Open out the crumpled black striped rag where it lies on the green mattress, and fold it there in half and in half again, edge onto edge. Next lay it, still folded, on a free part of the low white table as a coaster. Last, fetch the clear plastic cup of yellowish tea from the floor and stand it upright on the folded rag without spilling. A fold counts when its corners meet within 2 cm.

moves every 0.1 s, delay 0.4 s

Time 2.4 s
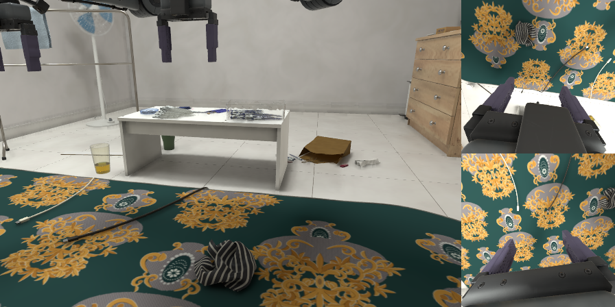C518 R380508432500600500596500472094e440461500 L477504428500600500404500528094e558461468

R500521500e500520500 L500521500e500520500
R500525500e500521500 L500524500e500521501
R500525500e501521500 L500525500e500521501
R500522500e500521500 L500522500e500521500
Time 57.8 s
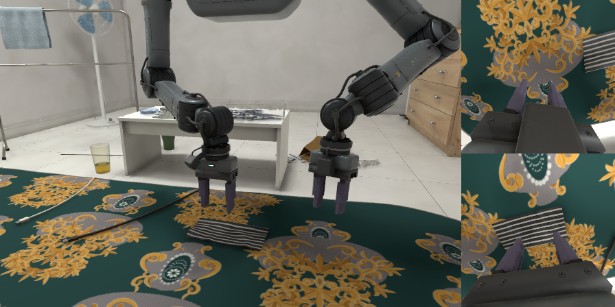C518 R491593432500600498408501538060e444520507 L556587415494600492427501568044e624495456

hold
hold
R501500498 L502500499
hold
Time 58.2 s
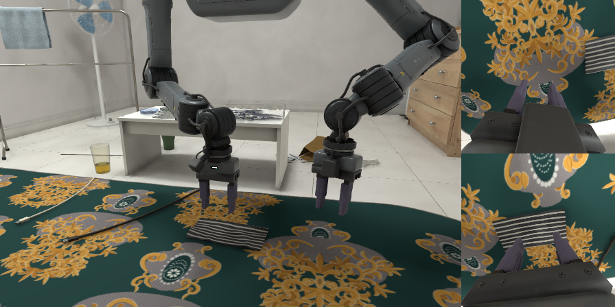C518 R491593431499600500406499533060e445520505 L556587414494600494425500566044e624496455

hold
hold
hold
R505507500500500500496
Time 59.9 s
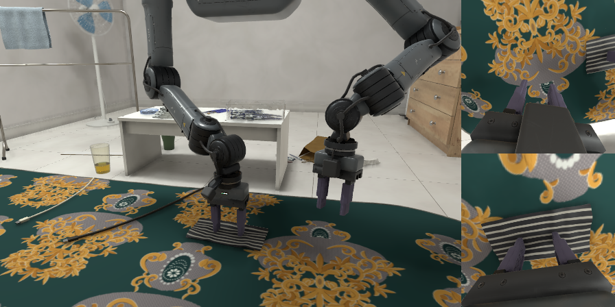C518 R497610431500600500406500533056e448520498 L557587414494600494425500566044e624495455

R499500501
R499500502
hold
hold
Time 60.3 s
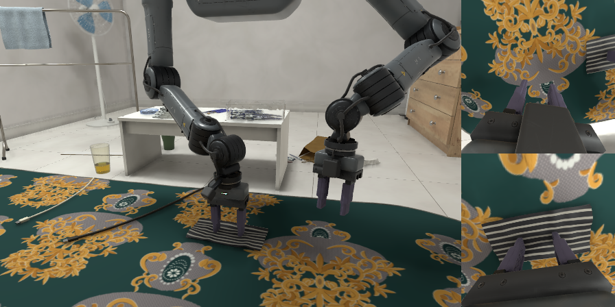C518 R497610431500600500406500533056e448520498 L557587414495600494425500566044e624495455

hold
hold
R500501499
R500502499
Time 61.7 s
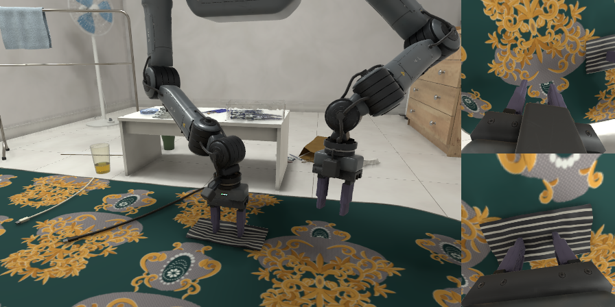C518 R497611432500600500406500533056e448520498 L557587414494600494425500566044e624495455

R500504504500500500490
R500504504500500500490
R501504505501500500490
R501504505501500500490
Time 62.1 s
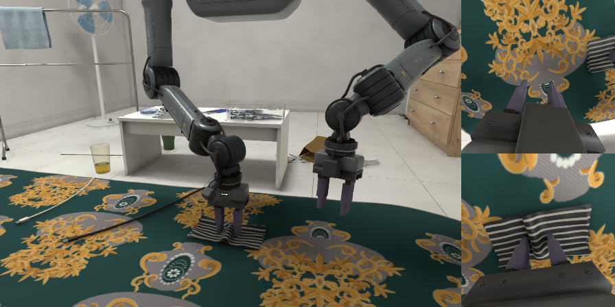C518 R497611432500600500406500533037e447520498 L557587414494600494425500566044e624495455

R501503505500500500491
R501504505500500500491
R501504504501500500497
hold
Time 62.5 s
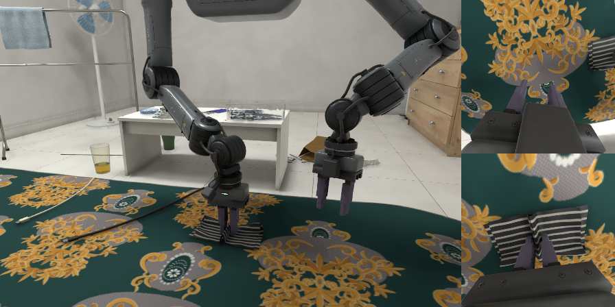C518 R497611432500600500406500533018e447520498 L557587414494600494425500566044e624495455

R501504504
hold
hold
R500503504500500500510
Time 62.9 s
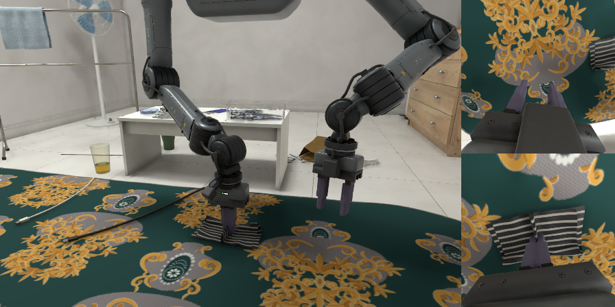C518 R497611432500600500406500533003e447520498 L557587414494600494425500566044e624495455

R500502503
R500501502501500500520
hold
R500501501500500500528
R499501499
hold
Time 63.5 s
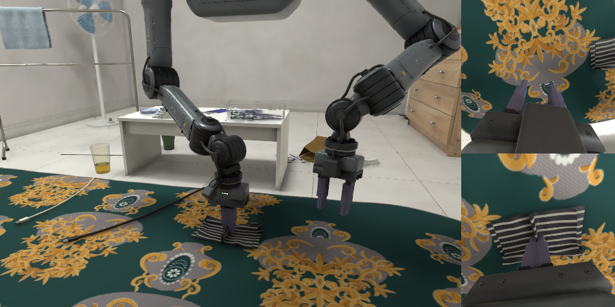C518 R497611433500600499406500533003e447520498 L557587414495600494425500566044e624495455

hold
hold
hold
R500499499
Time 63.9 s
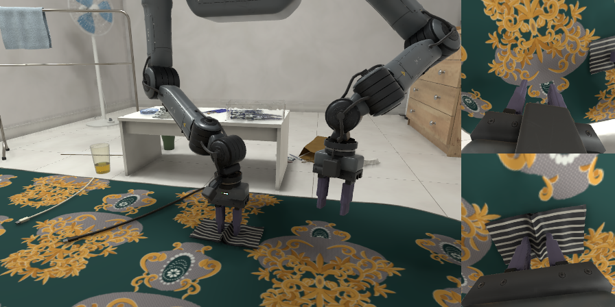C518 R497611433500600500406500533033e447520498 L557587414495600494425500566044e624495455

R500499499500500500490
R499499499
R499500499500500500490
R500500499
R500500499500500500482
R500500499
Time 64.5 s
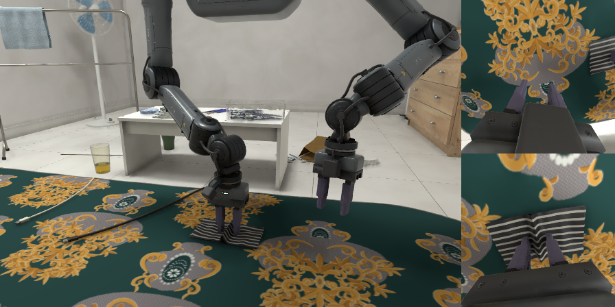C518 R497611432500600500406500533033e447520498 L557587414495600494425500566044e624495455

R499500499
hold
R500500499
R500500500500500500497
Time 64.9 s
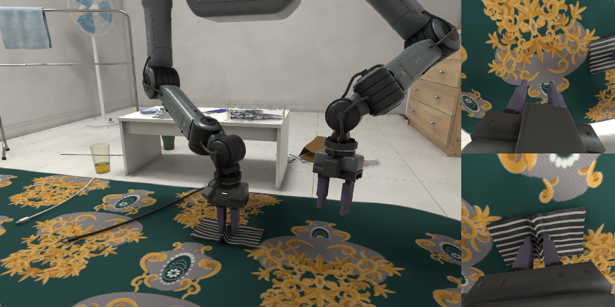C518 R497610432500600500406500533023e447520498 L557587414495600494425500566044e624495455

hold
hold
R500500500500500500509
hold
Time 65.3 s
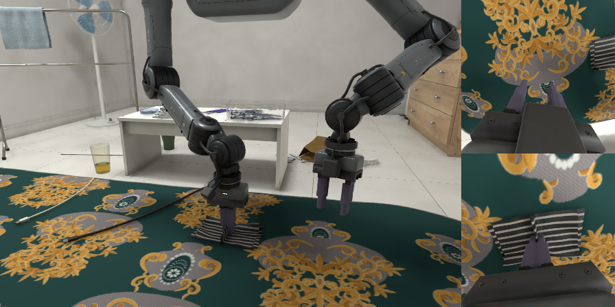C518 R497610431500600500406500533003e447520498 L557587414494600494425500566044e624495455

hold
hold
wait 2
R500502500
R500504500
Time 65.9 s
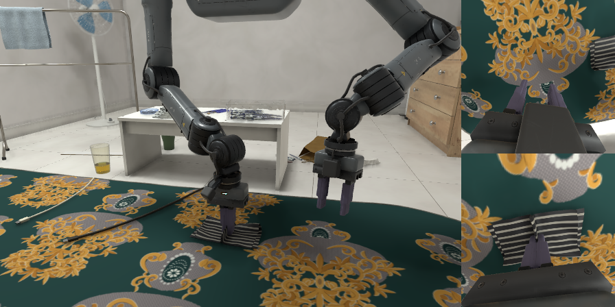C518 R497610432500600500406500533004e447520498 L557587414495600494425500566044e624495455

R500505500
R500506500
R500505500500500500510
R500504501
R501504502500500500520
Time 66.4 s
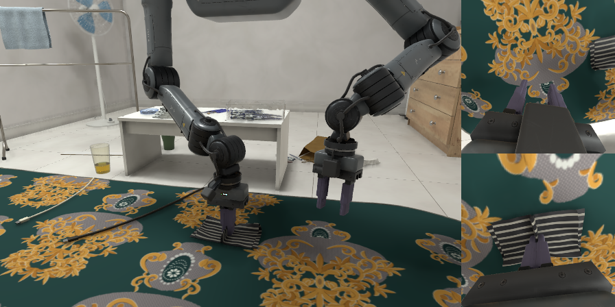C518 R497611432500600500406500533004e447520497 L557587414494600494425500566044e624495455

R501503502
R500503503500500500517
R499503504
R499502504
hold
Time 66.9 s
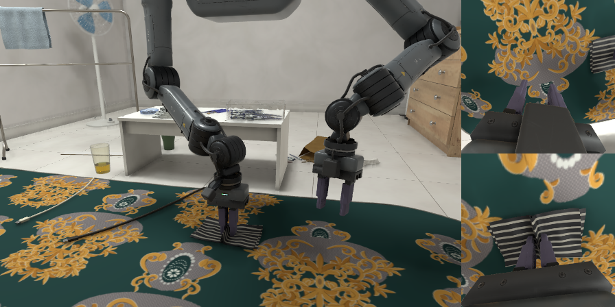C518 R497611431500600500406500533022e447520497 L557587414494600494425500566044e624495455

hold
hold
R500497502
R499495503500500500490
hold
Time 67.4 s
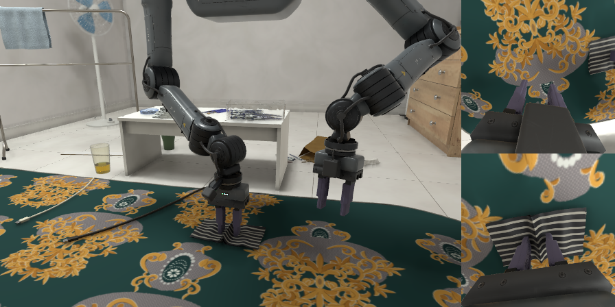C518 R498611432500600500406500533032e447520498 L557587414494600494425500566044e624495455

R500499502500500500481
hold
R501500500500500500479
R501500501
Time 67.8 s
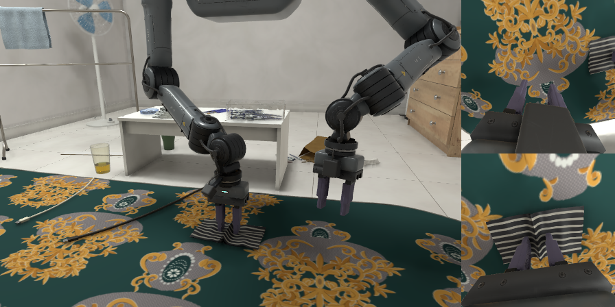C518 R497610433500600499406500533032e447520499 L557587414495600494425500566044e624495455

R501500502500500500497
hold
hold
R500500500500500500509
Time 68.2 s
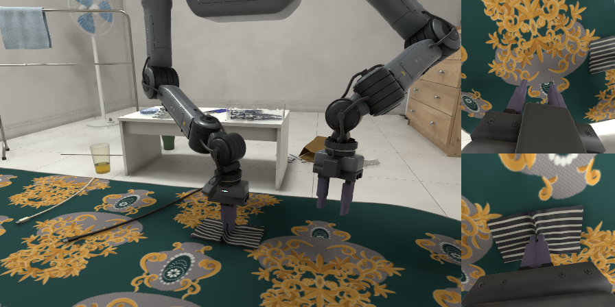C518 R497609433500600500406500533004e446520499 L557587414495600494425500566044e624495455

hold
hold
R500501500
hold
hold
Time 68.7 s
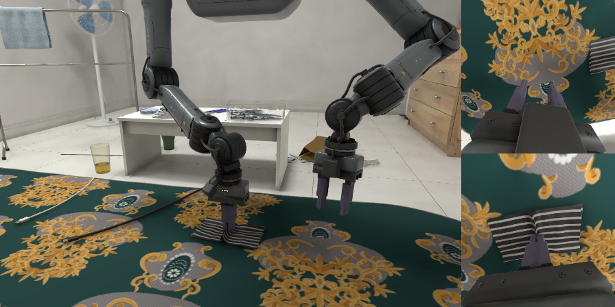C518 R498609433500600500406500533003e446520499 L557587414495600494425500566044e624495455

R504493498499500496500
R509485497497500491500
R512478496496501487500
R513473496495501484500
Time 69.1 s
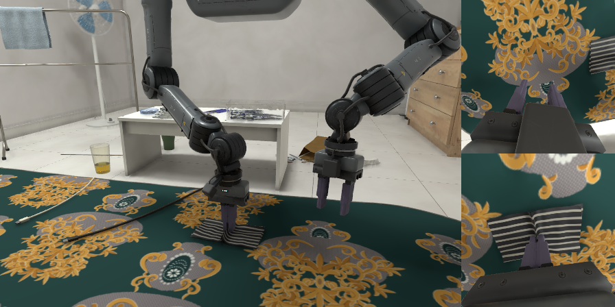C518 R498609433500600500406500533004e446520499 L557587414495600494425500566044e624495455

R515470495494500483500
R515470495494500484500e518499525
R515470494494500483500
R512473495494500483500
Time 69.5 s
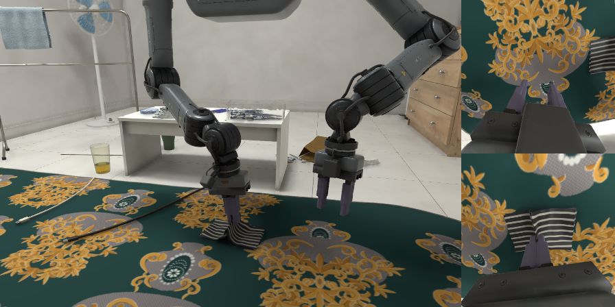C518 R502602432515599495407516533003e447521505 L557587414494600494425500566044e624495455

R499487500495500484500
R485502505495500484500
R472513510496500486500e494499510
R463519513497500490500e486500507
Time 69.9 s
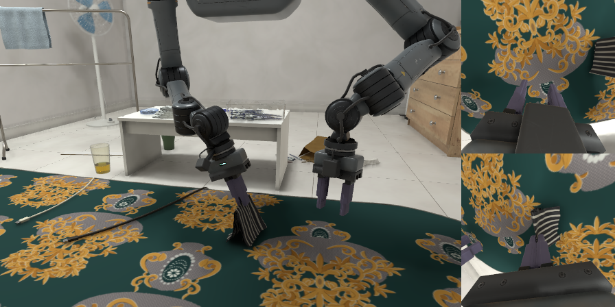C518 R508588429540591486415542530003e454520516 L557587414494600494425500566044e624495455

R461521514498500495500e480501505
R461522514499500498500e479500504
R462524513e479500502
R463524512e479500500
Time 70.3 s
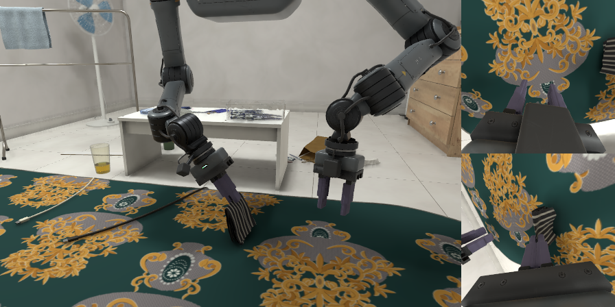C518 R500590432558579480426561527003e456519521 L557587414494600494425500566044e624495455

R466522511501500501500e482499499
R471518511501500502500e486499500
R476514509501500503500e488499501
R482509507500500502517e491499501
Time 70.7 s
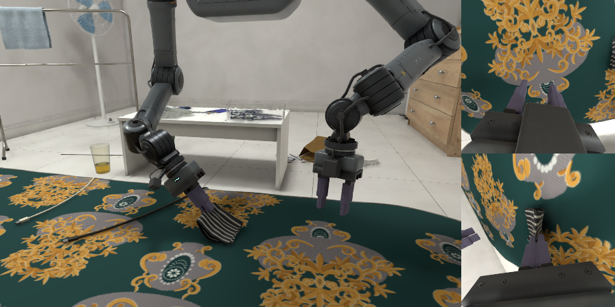C518 R483600438561577479428564526003e447519523 L557587414495600494425500566044e624495455

R489504504500500501500
hold
R500499500
R499497500
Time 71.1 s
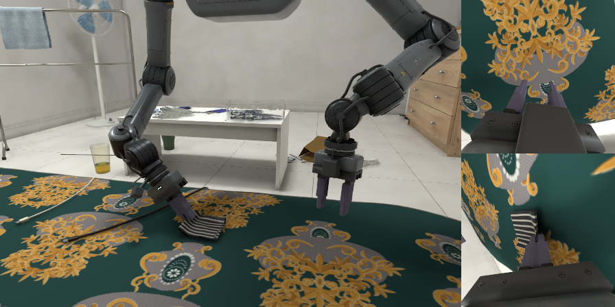C518 R471607443558578479426562527003e441519523 L557587414494600494425500566044e624495455

R494491502
R489485504501500501524
R490484504503500506500
R495485502505500513500
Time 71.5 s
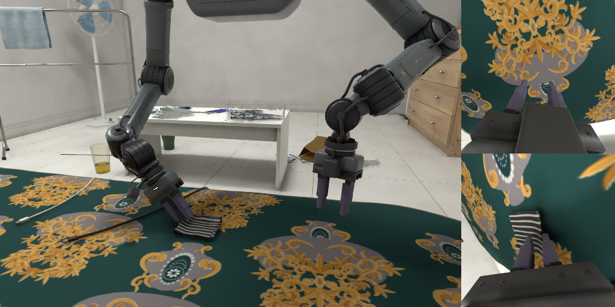C518 R469607443558579479426562527020e439519524 L557587414495600494425500566044e624495455

R504488498507499520500e510500508
R510492496509499526500e511501502
R513492495509500527500
R511492495509500526500
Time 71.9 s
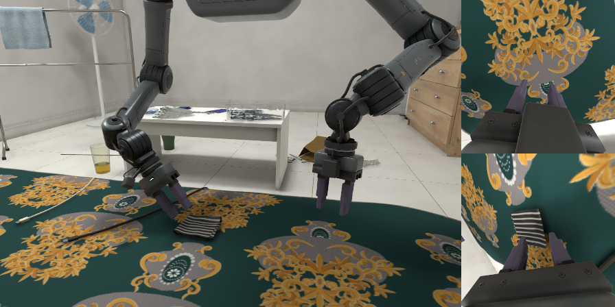C518 R465601445553583482422556529044e438518527 L557587414494600494425500566044e624495455

R506493498507500521500
R502495499505500514500
R500498500503500507500
R501499500
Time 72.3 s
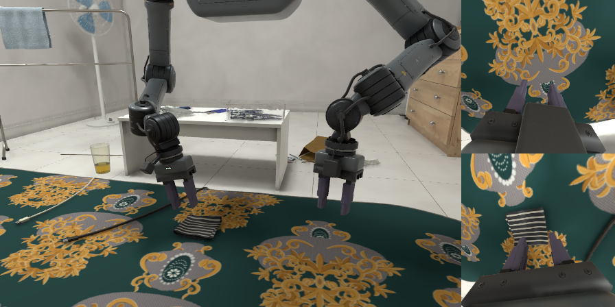C518 R469597443518598494408519533044e440518528 L558587414495600494425500566044e624495455

hold
hold
R510506501
R519512503
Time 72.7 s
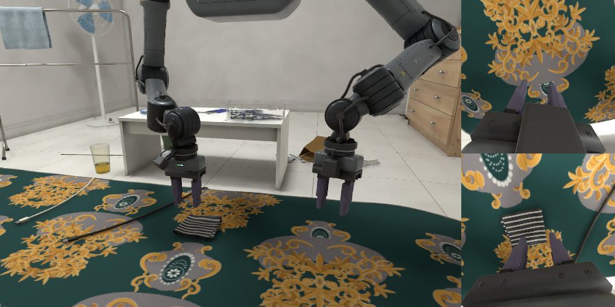C518 R470596443500600500406500533044e436519521 L557587414494600494425500566044e624495455

R525517504499500501500
R527519505
R520518505
R511517504
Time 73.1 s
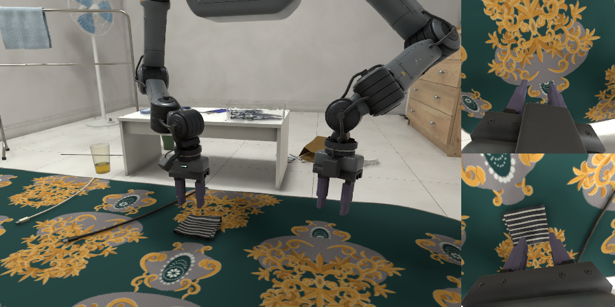C518 R474597443501600501406500533044e436519520 L557587414494600494425500566044e624495455

R504517503
R501516502
R500509500
R500501500
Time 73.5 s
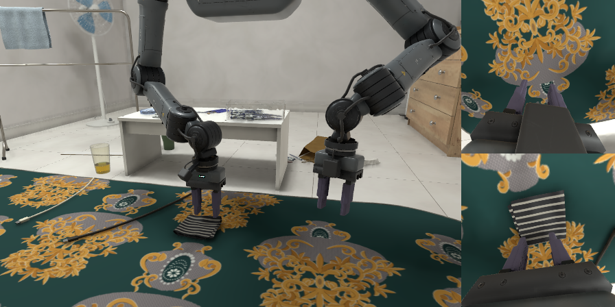C518 R483605445499600500406499533044e433519513 L557587414495600494425500566044e624495455

R500493501
R498486500
R492482500500500499500
R483482501499500497500e499498522
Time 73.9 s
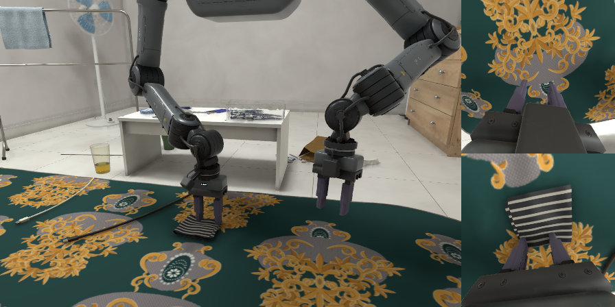C518 R484610446500600500406500533044e433519510 L557587414494600494425500566044e624495455

R475486502499500496500
R471490502499500496500
R476493501498500496500
R484495500
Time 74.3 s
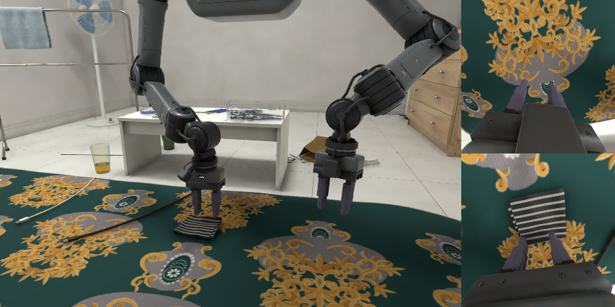C518 R482604446501600499406501533044e433519514 L557587414495600494425500566044e624495455

R492498499500500499500
hold
R501500500
hold
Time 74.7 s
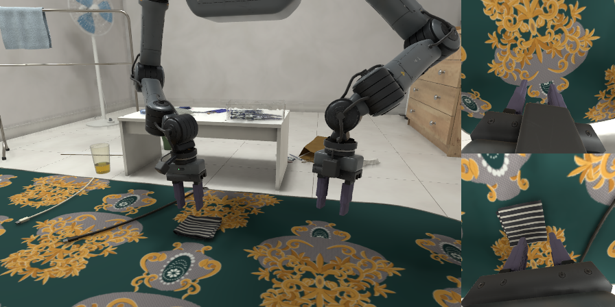C518 R471600447507600497406508533044e432518523 L557587414494600494425500566044e624495455

R500501501
R499507500
R498513498500501500500
R499517498
